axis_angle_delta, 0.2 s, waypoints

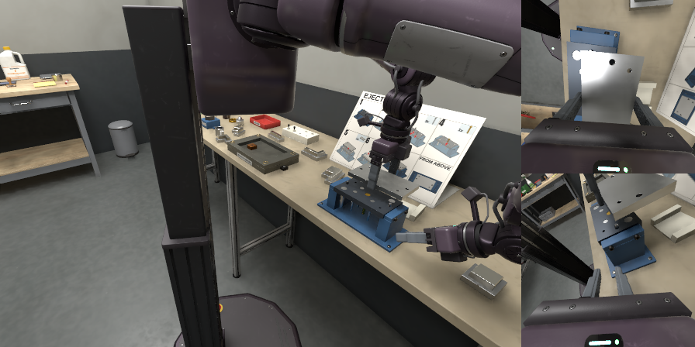R 409 -167 66, -39 72 -57, 92 28 -28, 26. L 425 -6 130, 0 0 -100, 87 49 0, 90. Base. Camera -7 -592 510, 13 86 -49, 99 -15 1

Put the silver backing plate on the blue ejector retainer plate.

right position: -0.1 0.0 0.0; rotation: -0.95 -0.31 0.01 0.1
left position: -1.7 -0.4 0.4; rotation: 0.05 0.05 -1.00 1.0; gripper: 8.0
base: 0.0 0.0 0.0
